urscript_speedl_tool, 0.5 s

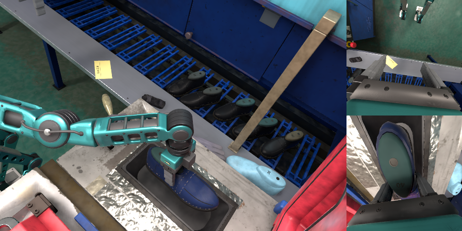R 133 670 314, 16 98 -12, 62 0 78, 60. L -398 507 808, 0 100 0, -78 0 62, 94. Camera 860, 14 78 61, 98 -18 0

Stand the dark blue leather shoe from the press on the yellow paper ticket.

speedl(in_tool([0.084, 0.102, -0.043, 0.00, 0.00, 0.00]), a=5) # right
rq_move(113) # right
speedl(in_tool([0.000, 0.000, 0.000, 0.00, 0.00, 0.00]), a=5) # left
rq_move(0) # left
